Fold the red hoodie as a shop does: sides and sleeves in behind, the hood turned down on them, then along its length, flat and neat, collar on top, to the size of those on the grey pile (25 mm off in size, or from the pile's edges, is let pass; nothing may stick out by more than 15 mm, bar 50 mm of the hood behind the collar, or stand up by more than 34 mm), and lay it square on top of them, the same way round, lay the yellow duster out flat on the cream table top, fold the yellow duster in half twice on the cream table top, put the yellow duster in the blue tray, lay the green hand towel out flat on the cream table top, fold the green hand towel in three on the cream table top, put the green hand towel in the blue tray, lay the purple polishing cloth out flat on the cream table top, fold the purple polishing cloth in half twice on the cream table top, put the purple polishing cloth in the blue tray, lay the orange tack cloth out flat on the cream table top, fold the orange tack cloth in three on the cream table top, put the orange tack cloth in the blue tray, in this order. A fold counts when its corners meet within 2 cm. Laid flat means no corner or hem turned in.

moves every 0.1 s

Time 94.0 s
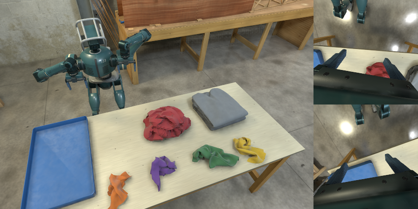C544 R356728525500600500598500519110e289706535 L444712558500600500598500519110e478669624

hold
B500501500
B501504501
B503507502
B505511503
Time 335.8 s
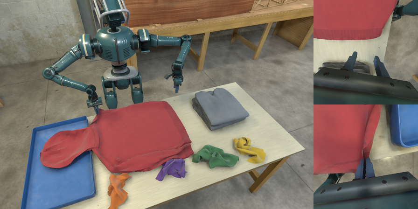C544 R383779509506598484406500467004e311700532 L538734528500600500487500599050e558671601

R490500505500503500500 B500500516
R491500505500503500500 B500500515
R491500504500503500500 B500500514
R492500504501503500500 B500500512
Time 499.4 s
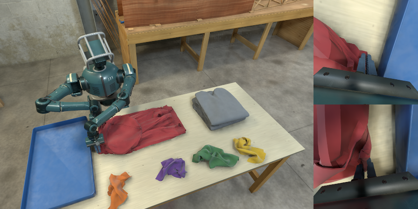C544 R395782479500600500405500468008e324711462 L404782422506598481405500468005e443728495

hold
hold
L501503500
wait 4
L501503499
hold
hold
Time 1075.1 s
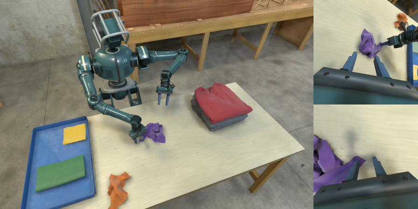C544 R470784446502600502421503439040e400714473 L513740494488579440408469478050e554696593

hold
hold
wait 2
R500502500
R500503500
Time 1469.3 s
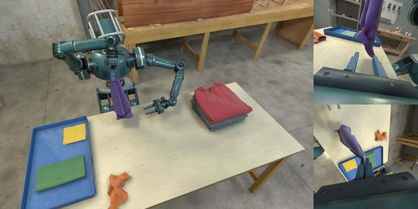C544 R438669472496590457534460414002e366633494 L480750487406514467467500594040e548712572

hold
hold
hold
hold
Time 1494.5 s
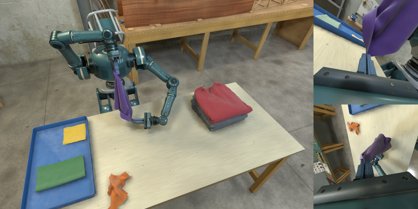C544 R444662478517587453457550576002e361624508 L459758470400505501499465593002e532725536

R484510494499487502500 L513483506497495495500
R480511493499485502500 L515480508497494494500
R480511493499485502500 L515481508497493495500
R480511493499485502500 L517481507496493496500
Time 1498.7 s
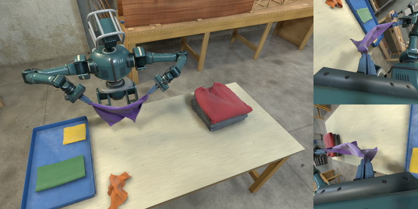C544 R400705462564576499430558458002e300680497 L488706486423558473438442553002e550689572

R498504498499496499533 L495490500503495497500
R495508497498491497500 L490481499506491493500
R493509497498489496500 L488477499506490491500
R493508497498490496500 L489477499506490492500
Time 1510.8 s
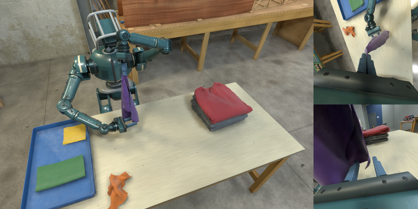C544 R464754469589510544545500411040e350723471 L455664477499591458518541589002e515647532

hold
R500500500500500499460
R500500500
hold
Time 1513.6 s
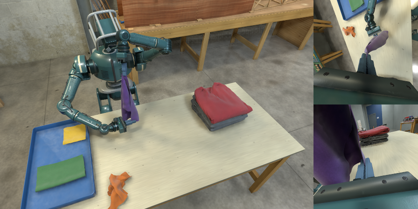C544 R464754469589510544545499411002e350723471 L455664477499591458518541589002e515647532

R491496499499502504500e489485497 L506506502499507498500
R482491498497503508500 L511512503499513497500
R478490497495503510500 L514513504500515497500
R477491497495503509500 L513513503500515497500
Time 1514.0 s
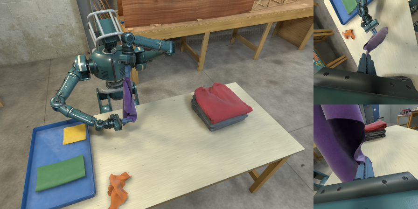C544 R456750468589522539541499409002e342714470 L459668479495591458536541584002e521651533

R477490496496502509500 L512513503500515497500
R477489496496502509500 L513513503500515497500
R478490496495503509500 L513512503500515497500
R478490496496503509500 L513512503500515497500
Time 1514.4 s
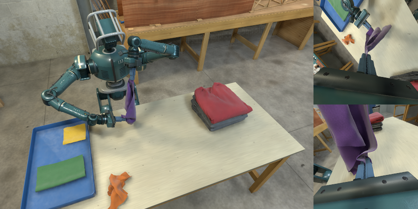C544 R446746466587537533537498407002e333701470 L465674480490591459556539573002e528658535

R478489496496502509500 L513513503500515497500
R479490496495502510500 L512513503500515497500
R480489496494502512500 L512514504500515497500
R482488496494502513500e497457507 L513515504500514498500
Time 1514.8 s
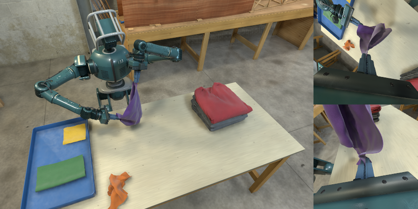C544 R437741464581553527534496406002e327687473 L470680482484591462573536558002e534665538

R484488496494502513500 L513515503500513498500e512512510
R484488496493502514500 L512515502500513498500
R482488496493502514500e501464512 L511516502500513498500
R482487496493503513500e499471513 L512516503500513498500
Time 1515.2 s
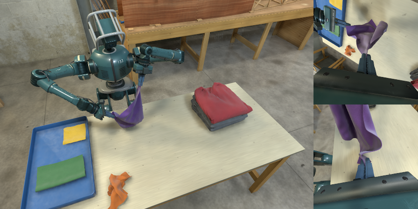C544 R429736462569570517531493405002e328669477 L476688483480592466584534542002e539672542

R482487496493503513500e499474513 L512515503500513498500
R482487495493502514500e501475512 L512515503500513498500
R483487494493502514500e502479511 L512516503500513497500
R484486494493502514500e502481510 L512515503500512497500
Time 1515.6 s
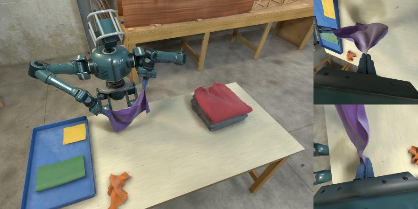C544 R422729459553584506530488405002e327658483 L481694485477592470592531524002e542677546

R485488496494502513500e503485508 L510514503500510498500
R488490496494502512500e504488506 L508513502500509499500
R489490496494501512500e504491504 L508513502499508499500
R489490496495501512500e504492503 L508513502499508499500
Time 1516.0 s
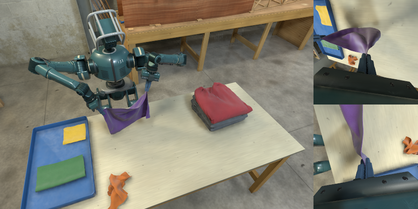C544 R417725458539592498530485406002e329653486 L485700486475593472595530512002e545682550

R489489497494501512500e505493502 L507513502499508498500
R489490497494501512500e505494501 L506513501499508498500
R489490496494502511500e505495501 L507513501499508499500
R489490495494502512500e506495500 L508513502499508499500
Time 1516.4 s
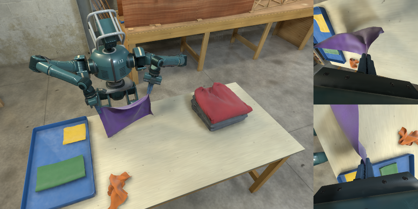C544 R411720456519597487531482407002e331650487 L488706487473593474596527498002e546685553

R489490496495501512500 L508513503499508499500
R489490496495501511500 L507512503499507499500
R493494497496501507500 L504507502500504499500
hold
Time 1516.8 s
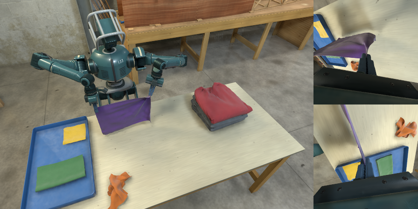C544 R408717455506598481532480407002e334647488 L491710488472593476596526490002e547687556

R499500500
hold
hold
hold
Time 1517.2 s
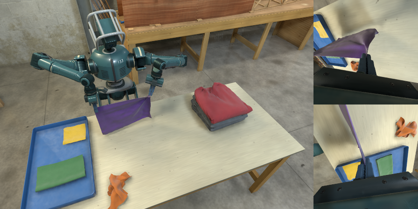C544 R407717455506598481532480407002e334646488 L491710488472593476596526490002e547687556

hold
hold
hold
L500500500500501500500
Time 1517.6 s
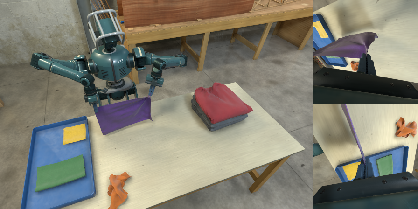C544 R407717455506598481532480407002e334646488 L491710488472593476596526490002e547687556

hold
hold
hold
hold
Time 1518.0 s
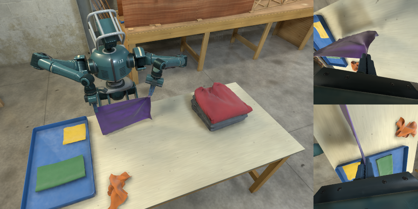C544 R407717455506598481532480407002e334647488 L490710487472593476596526489002e547687556

hold
hold
hold
hold
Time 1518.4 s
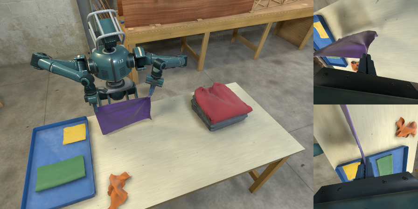C544 R407717455506598481532480407002e334647488 L490710488472593476596526489002e547687556

hold
hold
hold
hold
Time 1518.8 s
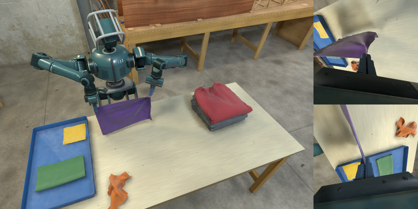C544 R407717455506598481532480407002e334647488 L490710488472593476596526489002e547687556

hold
hold
hold
hold
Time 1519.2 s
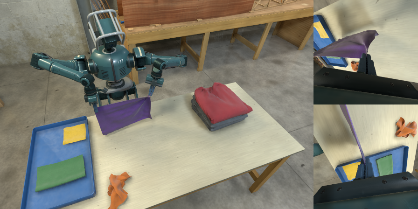C544 R407717455506598481532480407002e334647488 L490710488472593476596526489002e547687556

hold
hold
R507501481 L506500481499498500500
R514502463499500499500 L512501463498497500500
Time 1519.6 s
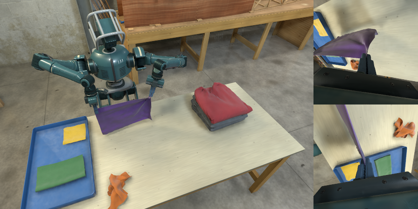C544 R410717449507598481532480407002e336647486 L492710482472593475596526491002e547688554

R516503456 L514503455498497500500
R515501457498499499500e524508486 L514502456497496500500
R514500459 L513501458497496500500e491497479
R515501458498500499500 L513501458497497500500
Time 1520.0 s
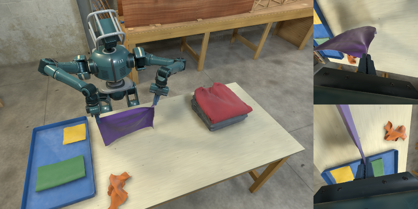C544 R416717430508598480532478408002e346651480 L499711463473592471596526495002e543688544

R515503456498500499500 L514501456497496499500
R513503459 L513503459497496499500
R508501475498500500500 L508501475
hold
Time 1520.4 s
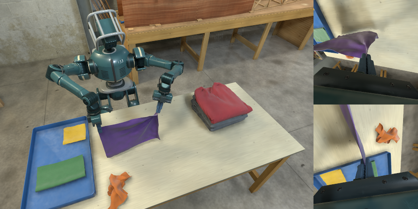C544 R421719417508597478532477408002e357657474 L503712449475591467597526498002e538687535

L500499500
hold
hold
hold
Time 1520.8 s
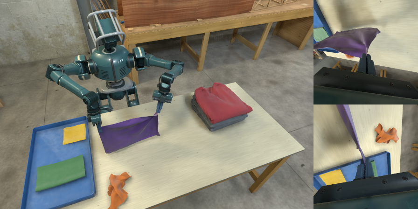C544 R421718417508597477532476408002e357657474 L503712449475591467597525498002e538687535

R500500500
hold
hold
hold
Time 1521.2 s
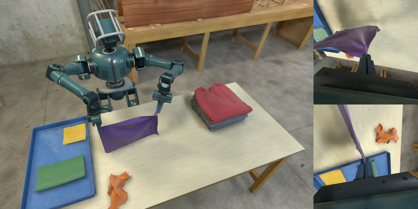C544 R421718417508597477532476408002e357657474 L503712449475591467597525498002e538687535

hold
hold
hold
hold
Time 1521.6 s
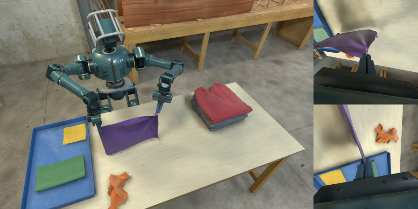C544 R421718417508597477532476408002e357657474 L503712449475591467597525498002e538687535

hold
hold
hold
hold
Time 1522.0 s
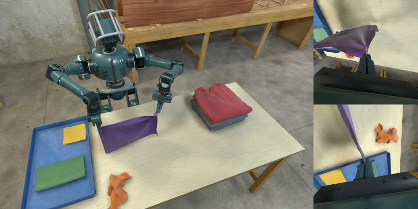C544 R421718417508597477532476408002e357657474 L503712449475591467597525498002e538687535

R499505503 L500505503500500501500
R497510506 L499511507
R496513507 L498513508
R496513507 L498512508
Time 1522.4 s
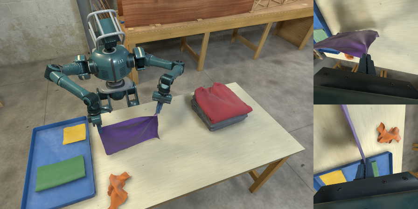C544 R420723419508597477532476408002e355658474 L502716452475591467596526498002e540689537

R495512510 L497512511
R495510514 L496510515500501500500
R494508516 L496508517500502499500
R494508517e486503501 L495508517500502499500
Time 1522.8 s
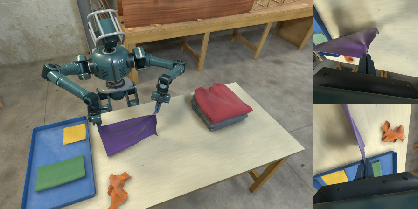C544 R418727425508597477532476409002e351657475 L501721459475591467597525496002e542691542

R495509517 L495510516500502499500
R495510517501500500500 L496511516500502499500
R494511517 L495512517500502500500
R494514517501500500500 L494513518500503500500
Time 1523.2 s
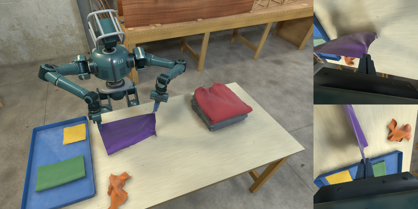C544 R415731432508597478532476408002e345658475 L499725465475591467597525494002e545693548

R493515518501500500500 L493514518
R493515519e490506500 L493515518501502500500
R493514519501500501500e488510499 L494514519501502500500
R493514519502500501500 L494514519501503499500
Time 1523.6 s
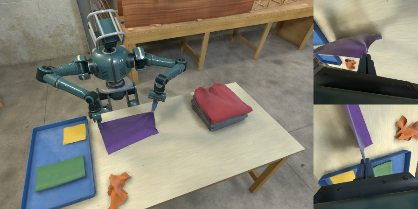C544 R412738440508597479532478408002e341661476 L495731473474591468597524491002e547696554

R494515518 L494515519e503501512
R495516518502500500500 L494515518501502500500
R495515517502500500500 L494514516
R495514516502500501500 L495514515502501501500
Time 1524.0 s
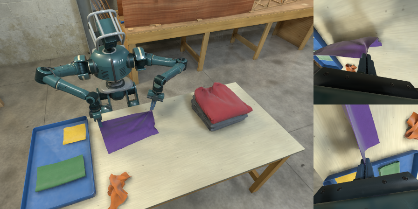C544 R409745449507598482533481407002e338663476 L492739482473592471596524488002e548697559

R495513515503500501500e495509497 L496514515503500501500
R495513515503500501500e492514496 L496513514503500501500
R494514514502500501500 L495512514503500501500
R495514514502500501500 L496513514503500500500
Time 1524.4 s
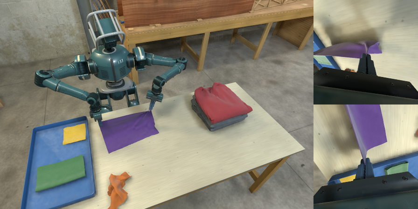C544 R407751456505599486533485407002e336667474 L490744488472593475596526490002e549698563

R496512515503500501500 L496513514503500500500
R495513515503500501500 L495513514503501501500
R495513514503500501500 L495513514502501501500
R495513513 L496513513502500501500
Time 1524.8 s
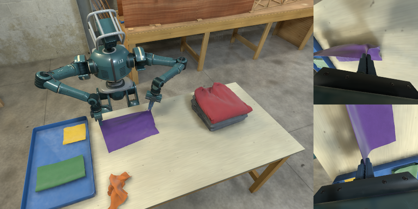C544 R405757462504599490533489406002e335669474 L488750494471593478596528490002e549699566

R497508508501500500500 L498507508
R499502502501500500500 L499502503
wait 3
R500500500
hold
hold
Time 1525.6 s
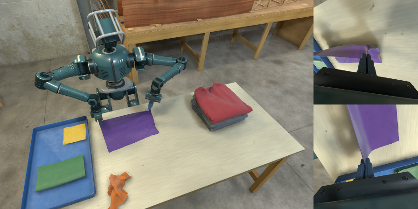C544 R404758463504600491533490406002e335670473 L488752496470593479595528490002e549700567

R502500496502498501500 L501500497502498501500
R505501490504496502500 L503501495504495501500
R506502486505496502500 L504502494505494501500
R506502486505495502500 L503503494505494502500
